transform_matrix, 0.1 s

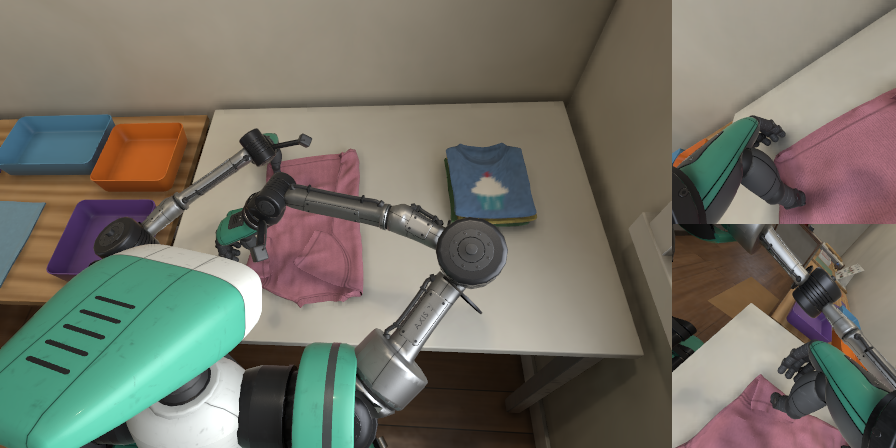R 420 10 873, 0 0 -100, 1 100 0, 30, tips 15 25 125, 21 69 125, 4 69 125, -12 69 122, -28 71 109. L 734 3 796, 5 2 -100, -97 -24 -5, 87, tips 14 5 124, 21 -97 126, 4 -97 126, -13 -97 121, -28 -98 106. Base. Camera 8 -277 1642, 54 11 -84, 7 -99 -9
right matrix: -1.000 0.009 -0.004 0.420 0.009 1.000 0.000 0.010 0.004 0.000 -1.000 0.873; gripper: 0.030; thumb: 0.015 0.025 0.125; index: 0.021 0.069 0.125; middle: 0.004 0.069 0.125; ring: -0.012 0.069 0.122; little: -0.028 0.071 0.109
left matrix: 0.239 -0.970 0.049 0.734 -0.971 -0.238 0.019 0.003 -0.007 -0.052 -0.999 0.796; gripper: 0.087; thumb: 0.014 0.005 0.124; index: 0.021 -0.097 0.126; middle: 0.004 -0.097 0.126; ring: -0.013 -0.097 0.121; little: -0.028 -0.098 0.106
base: 0.000 0.000 0.000

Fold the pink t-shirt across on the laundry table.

right matrix: -1.000 0.009 -0.005 0.420 0.009 1.000 0.000 0.010 0.005 0.000 -1.000 0.873; thumb: 0.015 0.024 0.125; index: 0.021 0.070 0.126; little: -0.028 0.071 0.110
left matrix: 0.239 -0.970 0.049 0.738 -0.971 -0.239 0.020 0.004 -0.007 -0.052 -0.999 0.795; gripper: 0.084; thumb: 0.014 0.002 0.124; index: 0.021 -0.096 0.125; middle: 0.004 -0.097 0.125; ring: -0.013 -0.097 0.122
